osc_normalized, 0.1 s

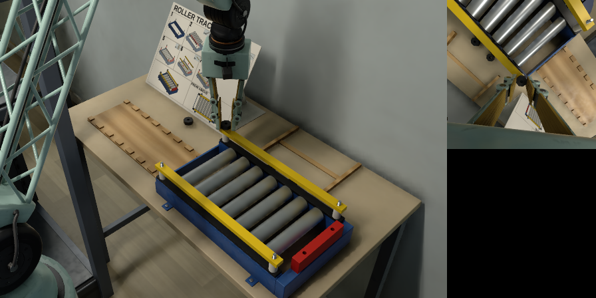R 723 116 140, 0 0 -100, -64 77 0, 29. Camera -42 -694 990, 52 55 -65, 73 -68 0

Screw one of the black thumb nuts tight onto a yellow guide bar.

[-0.002, -0.002, 0.000, 0.001, 0.003, -0.087, 0.50]
